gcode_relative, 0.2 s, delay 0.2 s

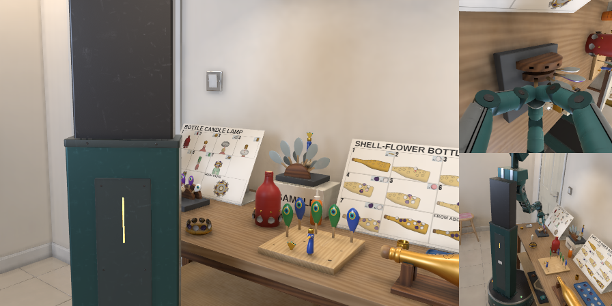R 494 -60 87, -49 -54 -68, -77 -9 63, 2, tips 0 -8 150, 6 4 151, -12 7 152. Base. Camera -1013 -164 424, 99 -7 -16, -6 -100 2

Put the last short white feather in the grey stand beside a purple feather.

G91 G1 X-2.3 Y-2.9 Z-3.2 A0.0 B0.0 C0.0 S0.0
